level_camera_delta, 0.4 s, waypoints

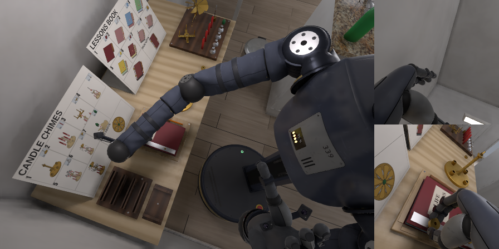R -150 846 261, -1 100 0, 43 0 90, 14, tips 15 33 124, 23 61 124, 5 63 124, -10 42 56, -22 42 51. L 143 278 12, -30 -70 65, -11 70 70, 96, tips 15 12 123, 21 -106 124, 4 -106 125, -13 -107 122, -28 -104 102. Camera 898, 5 93 37, 100 -6 0

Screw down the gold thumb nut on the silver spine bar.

R501501500500469500507t500495500i500503500m500504500r500500500l501499500 L500500500500500500500
